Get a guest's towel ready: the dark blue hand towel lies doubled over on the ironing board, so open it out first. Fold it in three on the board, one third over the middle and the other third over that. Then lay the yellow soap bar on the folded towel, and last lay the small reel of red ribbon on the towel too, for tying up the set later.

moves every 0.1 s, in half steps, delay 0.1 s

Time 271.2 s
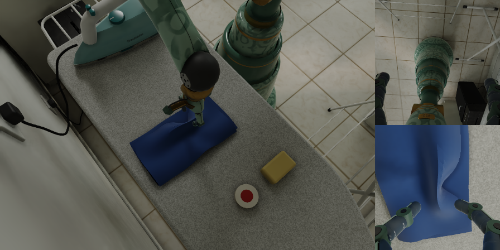C569 R503648311491599494445500583030t500479596i500521596e481578365 L618598354500600500422500437083t500550596i500451597e653578401

hold
R499500503t500504500i500496500
R499512503
R501524504i500496500
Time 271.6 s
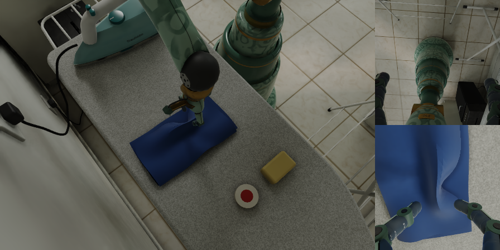C569 R503649311491599494445500583025t500482596i500518596e481578365 L618598354500600500422500437083t500550596i500451597e653578401

R501528504t500503499i500494499
R501530504t500501500i500499500
R499526503500502500500t500506499i500492498
R499520503t500499501i500501501
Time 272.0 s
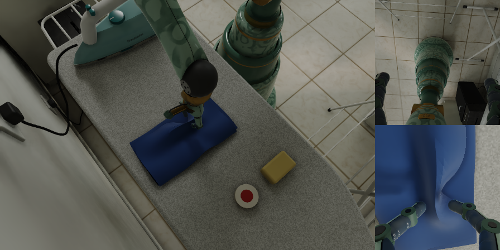C569 R503656311491599495445500584018t500485596i500514596e482580362 L618598354500600500422500437083t500550596i500451597e653578401

Rt500499501
hold
R501498504
hold
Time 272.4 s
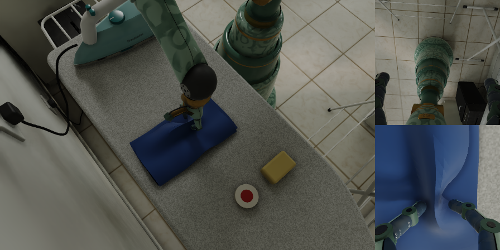C569 R503657311491599495446500584020t500484596i500515597e482581362 L618598354500600500422500437083t500550596i500451597e653578401

R499498503t500505500i500495500
hold
Rt500505500i500495500
Rt500505500i500495500
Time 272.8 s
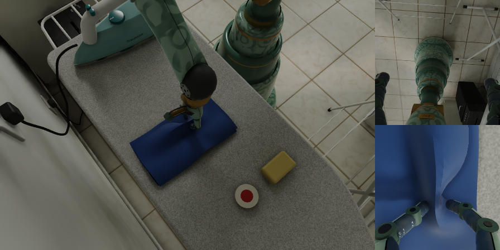C569 R503657311491599495446500584012t500489596i500511597e482581362 L618598354500600500422500437083t500550596i500451597e653578401

Rt500505500i500495500
Rt500505500i500495500
Rt500506500i500494500
Rt500506500i500494500
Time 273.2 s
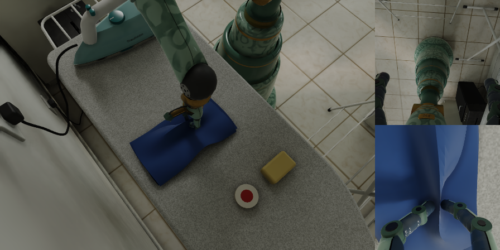C569 R503657311491599495446500584002t500494597i500507597e482581362 L618598354500600500422500437083t500550596i500451597e653578401

Rt500506499i500493499
Rt500507499i500492499
hold
Rt500510495i500486493
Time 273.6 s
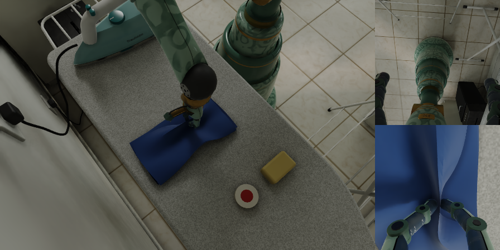C569 R503657311491599495446500584001t500495599i500507599e482581362 L618598354500600500422500437083t500550596i500451597e653578401

Rt500516491i500477487
Rt500520488i500472482
Ri500473483
hold
